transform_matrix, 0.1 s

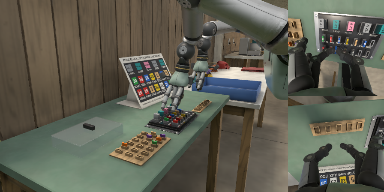R 416 -270 101, 2 12 -99, 18 98 12, 20, tips 0 -20 145, 23 96 135, 0 18 146, -23 103 129. L 473 51 87, 13 11 -99, -16 -98 -13, 0, tips 0 8 144, 23 -79 145, 0 -8 145, -23 -78 145. Base. Camera 262 951 373, 36 -90 -26, -93 -37 -1
right matrix: -0.984 0.175 0.020 0.416 0.176 0.977 0.119 -0.270 0.001 0.121 -0.993 0.101; gripper: 0.020; thumb: 0.000 -0.020 0.145; index: 0.023 0.096 0.135; middle: 0.000 0.018 0.146; ring: -0.023 0.103 0.129
left matrix: 0.979 -0.159 0.127 0.473 -0.173 -0.979 0.111 0.051 0.106 -0.130 -0.986 0.087; gripper: 0.000; thumb: 0.000 0.008 0.144; index: 0.023 -0.079 0.145; middle: 0.000 -0.008 0.145; ring: -0.023 -0.078 0.145
base: 0.000 0.000 0.000

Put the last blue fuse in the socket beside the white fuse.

right matrix: -0.984 0.175 0.020 0.416 0.176 0.977 0.118 -0.270 0.001 0.120 -0.993 0.101; thumb: 0.000 -0.019 0.144; index: 0.023 0.100 0.132
left matrix: 0.977 -0.155 0.147 0.453 -0.171 -0.980 0.102 0.010 0.128 -0.125 -0.984 0.081; thumb: 0.000 -0.012 0.132; middle: 0.000 0.024 0.125
